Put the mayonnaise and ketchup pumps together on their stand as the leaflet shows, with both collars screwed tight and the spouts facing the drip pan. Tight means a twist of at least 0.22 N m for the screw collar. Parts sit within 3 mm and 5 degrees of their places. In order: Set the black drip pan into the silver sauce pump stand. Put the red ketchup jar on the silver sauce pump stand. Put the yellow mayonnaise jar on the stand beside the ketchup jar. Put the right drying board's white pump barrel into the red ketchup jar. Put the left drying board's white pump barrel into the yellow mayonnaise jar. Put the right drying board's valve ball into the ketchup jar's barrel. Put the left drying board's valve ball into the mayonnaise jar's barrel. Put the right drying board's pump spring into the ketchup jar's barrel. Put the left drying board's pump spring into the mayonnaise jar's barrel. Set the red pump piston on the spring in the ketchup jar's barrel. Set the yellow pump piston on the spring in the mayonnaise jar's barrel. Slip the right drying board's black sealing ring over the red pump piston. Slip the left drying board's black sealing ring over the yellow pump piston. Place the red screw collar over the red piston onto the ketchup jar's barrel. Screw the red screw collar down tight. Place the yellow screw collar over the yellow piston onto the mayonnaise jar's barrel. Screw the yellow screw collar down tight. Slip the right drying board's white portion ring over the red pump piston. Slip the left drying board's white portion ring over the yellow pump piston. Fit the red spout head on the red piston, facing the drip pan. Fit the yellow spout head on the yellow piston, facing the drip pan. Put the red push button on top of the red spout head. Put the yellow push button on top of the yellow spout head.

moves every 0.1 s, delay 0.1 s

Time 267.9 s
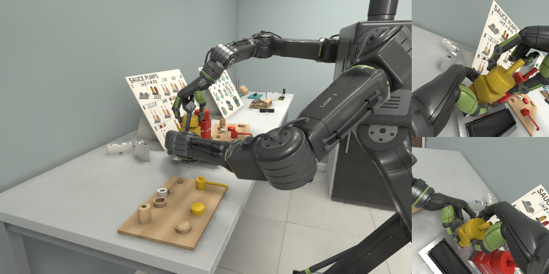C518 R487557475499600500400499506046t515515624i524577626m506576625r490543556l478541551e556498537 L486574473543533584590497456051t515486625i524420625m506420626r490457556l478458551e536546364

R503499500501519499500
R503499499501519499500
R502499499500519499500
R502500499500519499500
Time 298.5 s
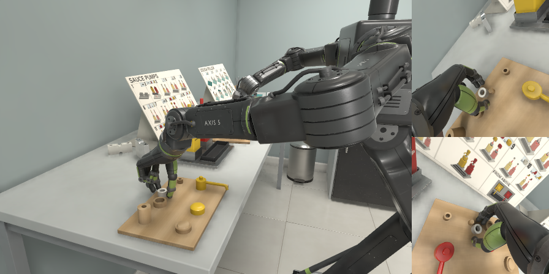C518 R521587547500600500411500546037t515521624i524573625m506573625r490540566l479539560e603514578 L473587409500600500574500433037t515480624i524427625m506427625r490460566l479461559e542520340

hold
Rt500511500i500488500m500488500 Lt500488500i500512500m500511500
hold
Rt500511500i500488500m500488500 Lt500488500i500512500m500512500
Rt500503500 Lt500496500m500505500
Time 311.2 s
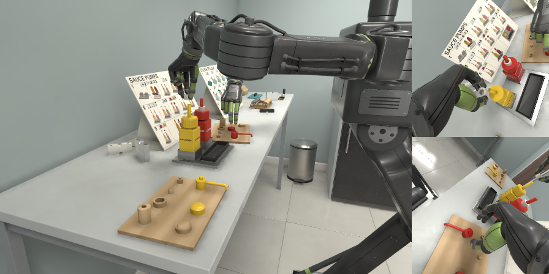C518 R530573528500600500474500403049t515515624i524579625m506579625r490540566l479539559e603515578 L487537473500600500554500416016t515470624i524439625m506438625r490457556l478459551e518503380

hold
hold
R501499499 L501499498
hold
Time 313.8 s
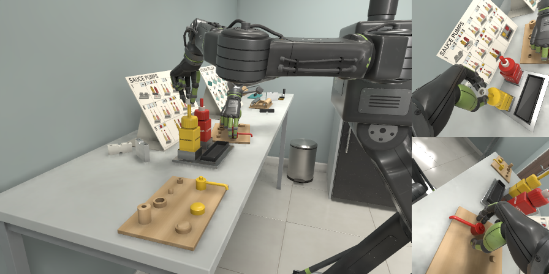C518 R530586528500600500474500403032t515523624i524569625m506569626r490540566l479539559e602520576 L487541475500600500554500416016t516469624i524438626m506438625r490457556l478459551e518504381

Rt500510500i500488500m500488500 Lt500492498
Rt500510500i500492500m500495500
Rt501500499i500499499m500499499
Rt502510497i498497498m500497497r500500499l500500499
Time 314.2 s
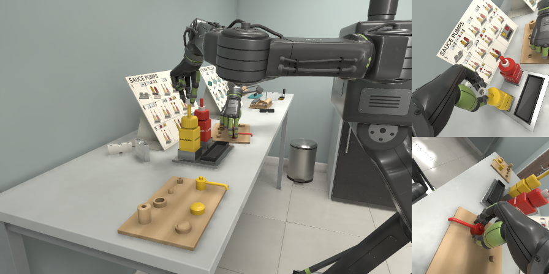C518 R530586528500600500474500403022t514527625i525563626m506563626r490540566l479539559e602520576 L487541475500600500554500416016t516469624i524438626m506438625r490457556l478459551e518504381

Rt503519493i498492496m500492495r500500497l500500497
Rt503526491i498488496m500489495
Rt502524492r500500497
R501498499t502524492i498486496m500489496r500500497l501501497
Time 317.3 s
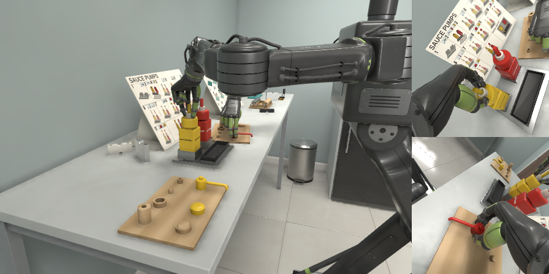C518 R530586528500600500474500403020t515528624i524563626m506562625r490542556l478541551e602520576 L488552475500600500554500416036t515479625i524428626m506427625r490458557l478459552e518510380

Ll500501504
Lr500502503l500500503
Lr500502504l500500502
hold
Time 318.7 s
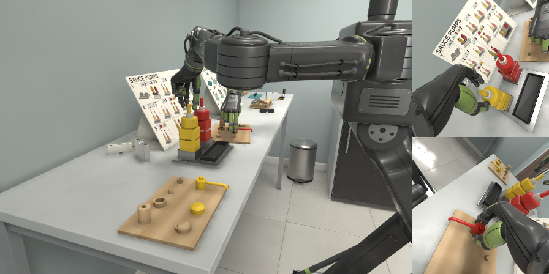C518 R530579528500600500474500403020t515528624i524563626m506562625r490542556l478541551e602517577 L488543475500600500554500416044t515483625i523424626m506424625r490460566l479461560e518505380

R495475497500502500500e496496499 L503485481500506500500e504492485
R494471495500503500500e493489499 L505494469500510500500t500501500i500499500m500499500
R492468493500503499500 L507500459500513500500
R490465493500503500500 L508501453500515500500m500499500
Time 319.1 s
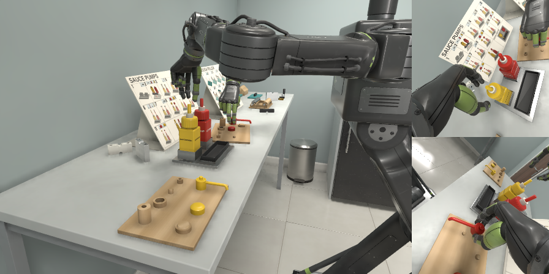C518 R528570527500600500471500404020t515528624i524563626m506562625r490542556l478541551e601514577 L489537468500600500548500412044t515483625i523424626m506423625r490460566l479461560e519503374

R490465494500503500500 L509505451500516500500
R490465494500503500500 L509510452500516500500t500501500i500499500m500499500
R490466494500503500500 L509517456500516499500
R489467493500503500500e488486496 L509522459500516499500t500502500m500499500
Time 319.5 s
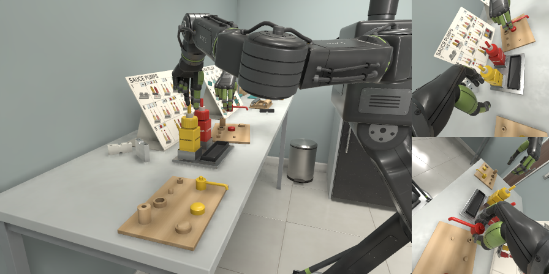C518 R522553524500600500467500406020t515528624i524563626m506562625r490542556l478541551e596508576 L492541445499600500524501403046t515484625i523422626m506422625r490460566l479461560e529509354

R487470491500504500500e484485493 L509526461500516500500
R484472489500504500500e482487491 L508527461500517500500i500499500m500499500
R481476485500505500500 L507527462499517500500e516506483
R478481482500506500500 L507527464499515500500
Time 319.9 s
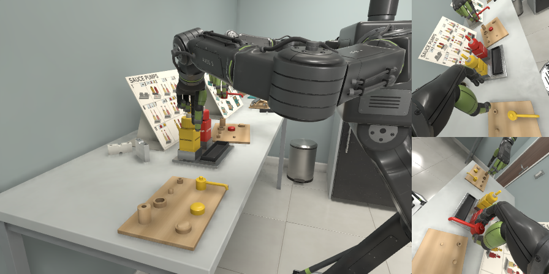C518 R516541520500600499461500408020t515528624i524563626m506562625r490542556l478541551e589502572 L496552429500600501499501400049t515485625i523422626m506421625r490460566l479461560e537514344

R476485480500506501500 L505527473500511500500
R476491479500505501500 L504531483500507499500
R477491480500505501500 L502530492499504500500
R479493481500505500500 L501529497
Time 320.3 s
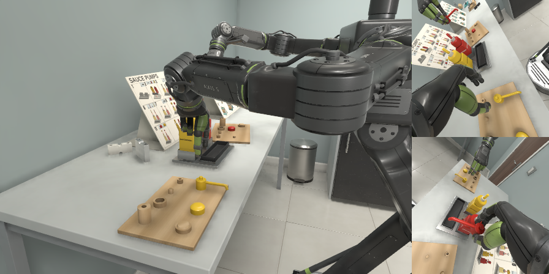C518 R505535511500600499454500411020t515528624i524563626m506562625r490542556l478541551e579498566 L497565418500600501485501401049t515485625i523421626m506421625r490460566l479461560e541516340

R483498483500504500500 L502523500
R487503484 L502515501
R492505487 L501506501
R495505490
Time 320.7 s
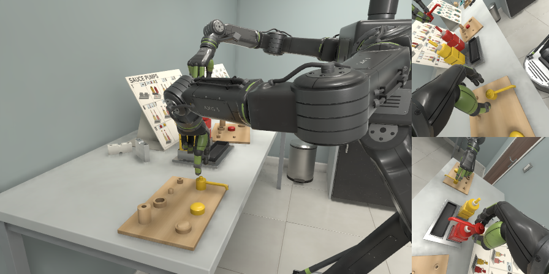C518 R498535505501600499450500414020t515528624i524563626m506562625r490542556l478541551e574498561 L497574418500600500484500401049t515485625i523421626m506421625r490460566l479461560e541519341

R498503495500500501500
hold
hold
hold
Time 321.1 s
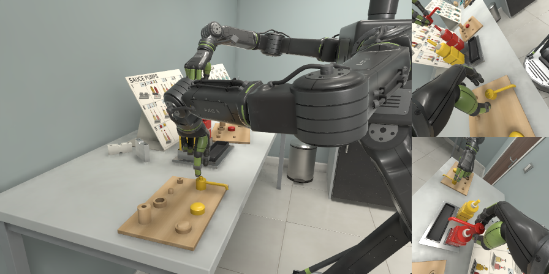C518 R496537502500600500450500413020t515528624i524563626m506562625r490542556l478541551e572499559 L497574418500600500484500401049t515485625i523421626m506421625r490460566l479461560e541519341

hold
hold
R501498502 L502498502
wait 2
R502499501 L501499501
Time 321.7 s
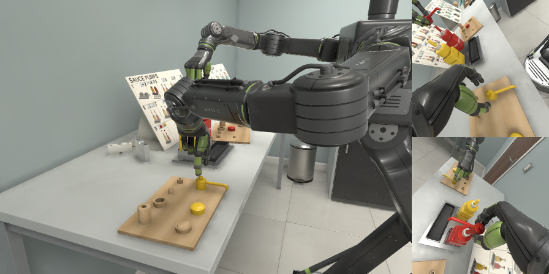C518 R496537502500600500450500413020t515528624i524563626m506562625r490542556l478541551e572498559 L497574418500600500484500401049t515485625i523421626m506421625r490460566l479461560e541519341

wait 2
R502501500
R502503500500500499500
R502504500499500499500t502524491i498487495m499490496r500501500
R501504500499500499500
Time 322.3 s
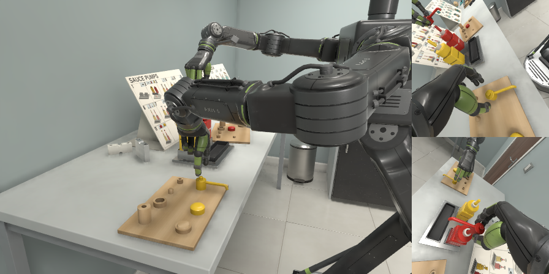C518 R496538502501600500450500413020t515528624i524563626m506562625r490542556l478541551e572499559 L497574418500600500484500401049t515485625i523421626m506421625r490460566l479461560e541519341

R501504500499500499500
R502503500
R502501500
hold
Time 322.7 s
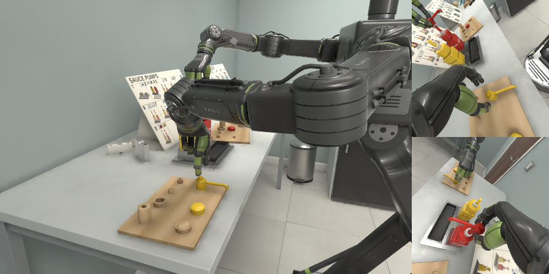C518 R496540502502600498450499413019t514529624i524563625m505562625r490543556l478541551e572500559 L497574418500600500484500401049t515485625i523421626m506421625r490460566l479461560e541519341

hold
R501501500
R501502500
R501503500
R501502500
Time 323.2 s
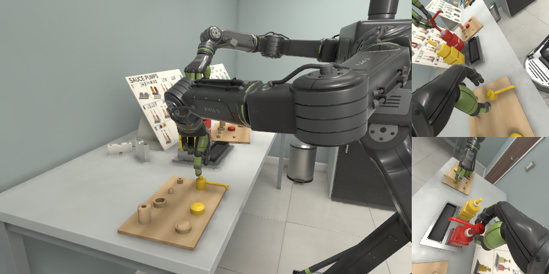C518 R496540502502600498450499413019t514529624i524563625m505562625r490543556l478541551e572501559 L497574418500600500484500401049t515485625i523421626m506421625r490460566l479461560e541519341

R501502501
R501503501
R502504501
R502504501500500499500
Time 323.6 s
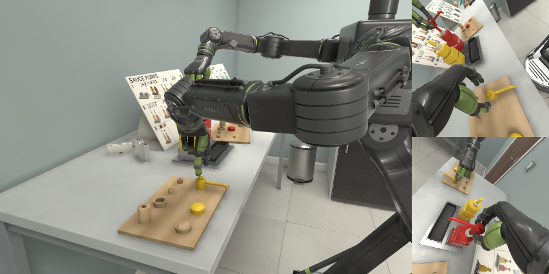C518 R496541502502600498450499413019t514529624i524563625m505562625r490543556l478541551e572501559 L497574418500600500484500401049t515485625i523421626m506421625r490460566l479461560e541519341

hold
hold
R502502501
hold
R502503501
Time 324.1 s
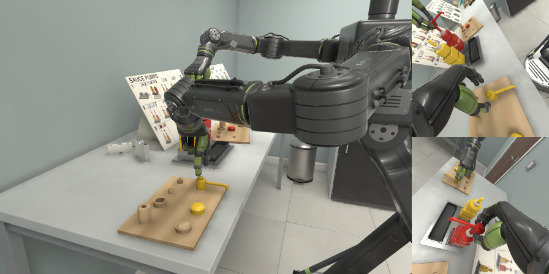C518 R496542502502600498450500413019t514529624i524563625m505562625r490543556l478541551e571502559 L497574418500600500484500401049t515485625i523421626m506421625r490460566l479461560e541519341

R501504501
R501505501
R502506501
R502507501
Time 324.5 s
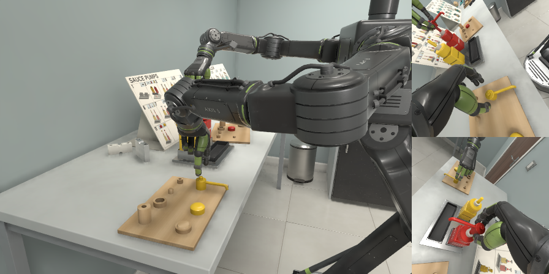C518 R496542501502600498450499413019t514529623i524563625m505562625r490543556l478541551e571502559 L497574418500600500484500401049t515485625i523421626m506421625r490460566l479461560e541519341

R502508501
hold
R502507501
hold
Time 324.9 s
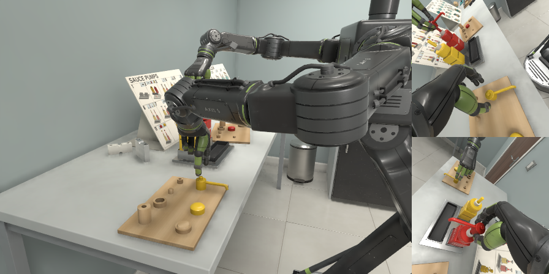C518 R496543501502600498450499414019t514529623i524563625m505562625r490543556l478541551e571502559 L497574418500600500484500401049t515485625i523421626m506421625r490460566l479461560e541519341

hold
Rt505531488i497483494m500486494
Rt506537484i497479492m500482492
R502505501t506538483i496478492m500481491
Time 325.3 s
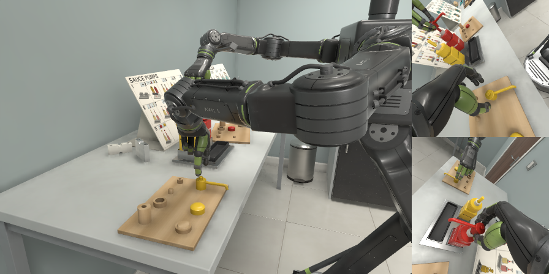C518 R496543501502600498450499413018t514529623i524563625m505562625r490543556l478541551e571502559 L497574418500600500484500401049t515485625i523421626m506421625r490460566l479461560e541519341

R502506501
Rt507538482
R502506501i496478491
R502507501
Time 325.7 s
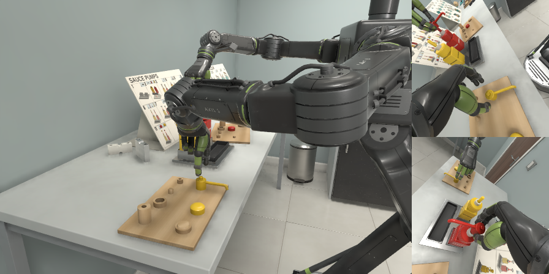C518 R496544501502600498450499413018t514529623i523563625m506562625r490543556l478541551e571503559 L497574418500600500484500401049t515485625i523421626m506421625r490460566l479461560e541519341

hold
R502507501
hold
R502507501
hold
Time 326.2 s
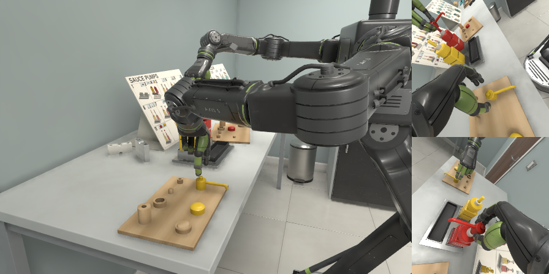C518 R496544501502600498450499413018t514529623i523563625m506562625r490543556l478541551e571503559 L497574418500600500484500401049t515485625i523421626m506421625r490460566l479461560e541519341

hold
R502508501
hold
R502509501
R502510501
hold
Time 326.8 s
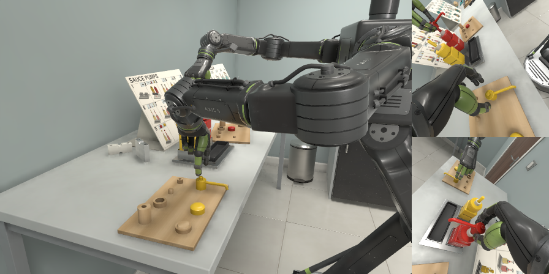C518 R496544501502600498450499414018t514529623i523563625m506562625r490543556l478541551e571503559 L497574418500600500484500401049t515485625i523421626m506421625r490460566l479461560e541519341

hold
R502507501
R502505501
R502503501
R502500501
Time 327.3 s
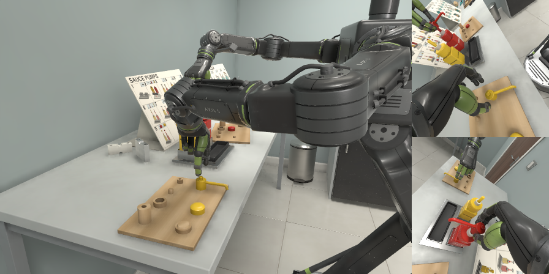C518 R496544502502600498450499413018t514529623i523563625m506562625r490543556l478541551e571503559 L497574418500600500484500401049t515485625i523421626m506421625r490460566l479461560e541519341

R503499501
R502498500t507538483m499480490
R502497501
R502496500
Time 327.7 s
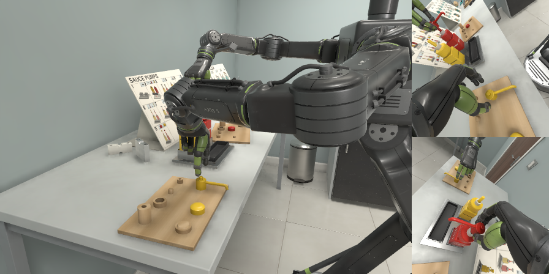C518 R496544502503600498450500413018t515529624i523563625m506562626r490543556l478541551e571503559 L497574418500600500484500401049t515485625i523421626m506421625r490460566l479461560e541519341

Re501496500
hold
hold
R502499501
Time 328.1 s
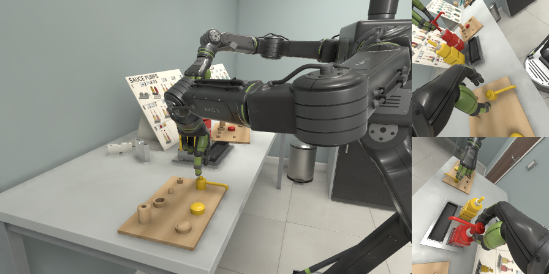C518 R496543501503600498450500413018t515529624i522563625m506561626r490543556l478541551e571502559 L497574418500600500484500401049t515485625i523421626m506421625r490460566l479461560e541519341

hold
R502497501
R501496501
R501495500
R501495500
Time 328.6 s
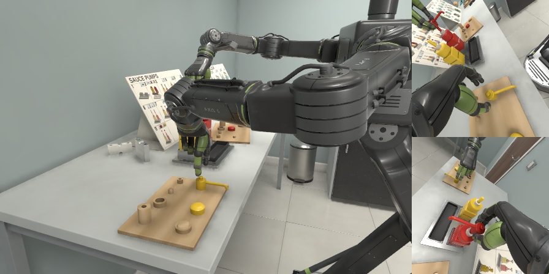C518 R497542502503600498450500413018t516529624i522563625m506561626r490543556l478541551e572502559 L497574418500600500484500401049t515485625i523421626m506421625r490460566l479461560e541519341

R502495500t504538483
R502495501
R502496501
R501496501
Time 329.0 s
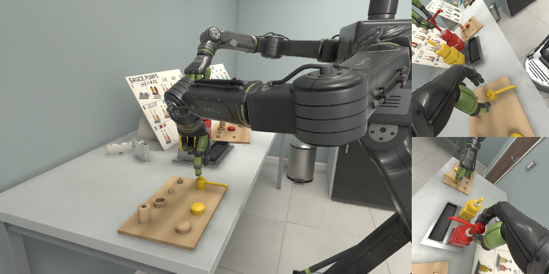C518 R497541502503600498450500413018t515529624i522563625m506562626r490543556l478541551e571501559 L497574418500600500484500401049t515485625i523421626m506421625r490460566l479461560e541519341

R501496501
hold
hold
R502499500
R502501500
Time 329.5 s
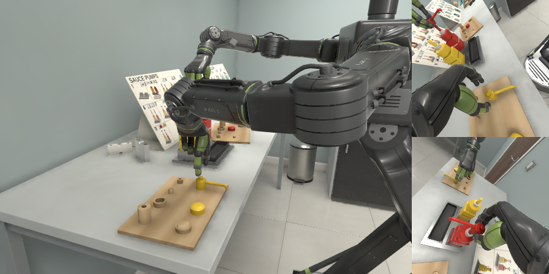C518 R496540502503600498450500413018t515529624i522563625m506562626r490543556l478541551e571501559 L497574418500600500484500401049t515485625i523421626m506421625r490460566l479461560e541519341

R502502500
R502503500
R502504501
R502504501
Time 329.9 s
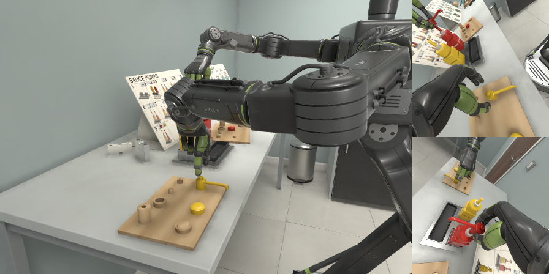C518 R497542501503600498450500413018t515529624i522563625m506562626r490543556l478541551e571502559 L497574418500600500484500401049t515485625i523421626m506421625r490460566l479461560e541519341

R501504501
R502503501
R502502500
R502502500
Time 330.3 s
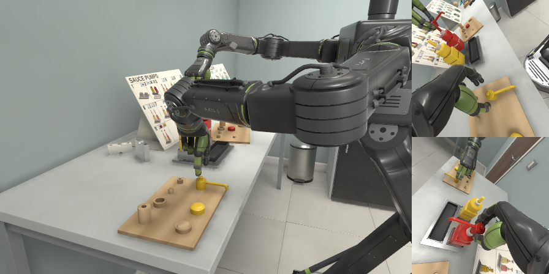C518 R497543502503600498450500413018t515529624i522563625m506562626r490543556l478541551e572502559 L497574418500600500484500401049t515485625i523421626m506421625r490460566l479461560e541519341

hold
hold
hold
R501500501500500501500
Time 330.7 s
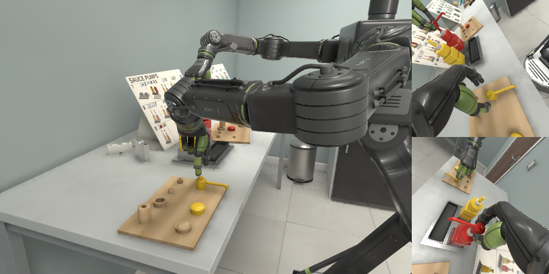C518 R497544501502600498450500413018t515529624i522563625m506562626r490543556l478541551e572503559 L497574418500600500484500401049t515485625i523421626m506421625r490460566l479461560e541519341

R501501501500500502500
R502501501500501502500e503497502
R502501501501501502500e502497502 Le498499501
R502501501501501502500
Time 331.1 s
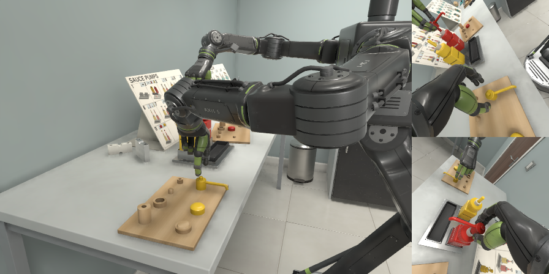C518 R497544501499600499449499414018t515529624i522563625m506562626r490543556l478541551e573502560 L498574418500600500484500401049t515485625i523421626m506421625r490460566l479461560e541520341

R501502501500501502500
R501503502500501501500
hold
R501503501t504538483i498478491m499480489
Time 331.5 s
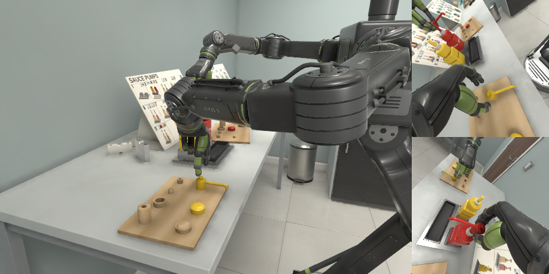C518 R497544502498600499448498414018t515529624i522563625m506562626r490543556l478541551e573502561 L497574418500600500484500401049t515485625i523421626m506421625r490460566l479461560e541519341

R501503501
hold
Ri497480492
hold
